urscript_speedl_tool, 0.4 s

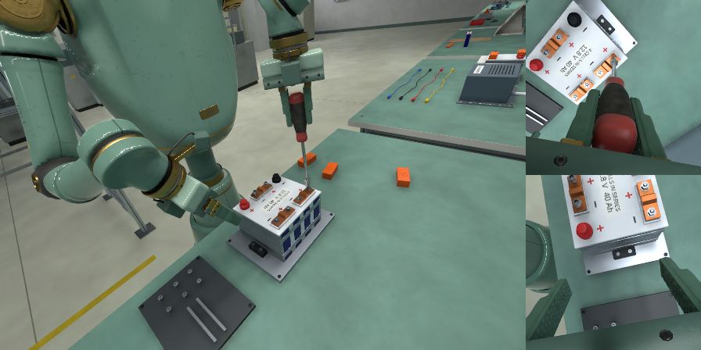R -137 305 346, 34 86 37, 73 0 -68, 94. L 47 191 466, 6 100 -6, 98 -6 -16, 29. Base. Camera 504, -9 57 82, 99 15 0

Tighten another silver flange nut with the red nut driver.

speedl(in_tool([0.000, 0.000, 0.000, 0.00, 0.00, 0.00]), a=5) # right
rq_move(37) # right
speedl(in_tool([0.004, 0.008, 0.000, 0.01, 0.00, -2.00]), a=5) # left
rq_move(209) # left
set_base([0.000, 0.000, 0.000])
